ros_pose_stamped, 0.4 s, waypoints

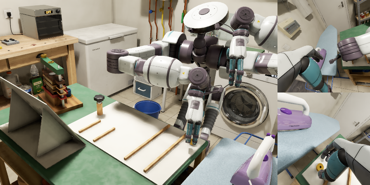R 701 174 52, 0 0 -100, 99 15 0, 41, tips 21 27 153, 33 89 155, 9 89 155. L 514 251 286, 0 0 -100, -94 -34 0, 119, tips 21 14 152, 30 -130 154, 6 -130 154. Camera 1583 394 684, -78 -44 -44, -50 87 3
right_pose: {position: {x: 0.7008, y: 0.1736, z: 0.0522}, orientation: {x: -0.651, y: -0.759, z: 0.000, w: 0.002}}
right_gripper: {position: 0.0413}
right_thumb: {thumb_x: 0.0209, thumb_y: 0.0270, thumb_z: 0.1534}
right_index: {index_x: 0.0334, index_y: 0.0889, index_z: 0.1548}
right_middle: {middle_x: 0.0087, middle_y: 0.0885, middle_z: 0.1547}
left_pose: {position: {x: 0.5140, y: 0.2514, z: 0.2859}, orientation: {x: 0.819, y: -0.574, z: 0.000, w: 0.001}}
left_gripper: {position: 0.1190}
left_thumb: {thumb_x: 0.0214, thumb_y: 0.0136, thumb_z: 0.1519}
left_index: {index_x: 0.0299, index_y: -0.1296, index_z: 0.1536}
left_middle: {middle_x: 0.0058, middle_y: -0.1301, middle_z: 0.1545}

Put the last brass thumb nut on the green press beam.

right_pose: {position: {x: 0.6953, y: 0.1735, z: 0.0340}, orientation: {x: -0.648, y: -0.762, z: -0.001, w: -0.003}}
right_gripper: {position: 0.0402}
right_thumb: {thumb_x: 0.0210, thumb_y: 0.0276, thumb_z: 0.1529}
right_index: {index_x: 0.0334, index_y: 0.0875, index_z: 0.1548}
right_middle: {middle_x: 0.0087, middle_y: 0.0876, middle_z: 0.1547}
left_pose: {position: {x: 0.5143, y: 0.2513, z: 0.2858}, orientation: {x: 0.819, y: -0.574, z: 0.000, w: 0.001}}
